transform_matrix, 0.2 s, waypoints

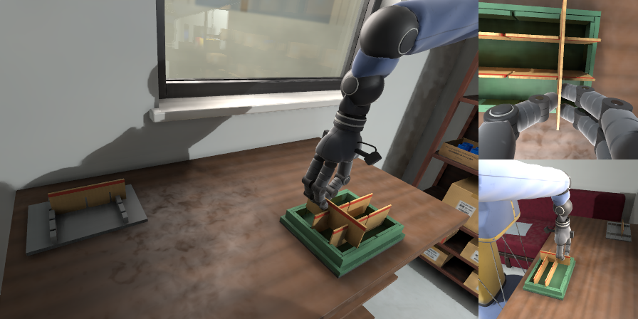R 560 -207 95, 0 5 -100, 5 100 5, 0, tips 0 -10 176, 15 10 178, -15 11 177. Camera 264 282 447, 70 -54 -46, -56 -82 11
matrix: -0.999 0.053 0.003 0.560 0.053 0.997 0.047 -0.207 -0.001 0.047 -0.999 0.095; gripper: 0.000; thumb: 0.000 -0.010 0.176; index: 0.015 0.010 0.178; middle: -0.015 0.011 0.177

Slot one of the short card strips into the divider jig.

matrix: -0.999 0.053 0.005 0.559 0.053 0.997 0.047 -0.208 -0.002 0.048 -0.999 0.093; thumb: 0.000 0.001 0.171; index: 0.015 0.002 0.174; middle: -0.015 0.003 0.174
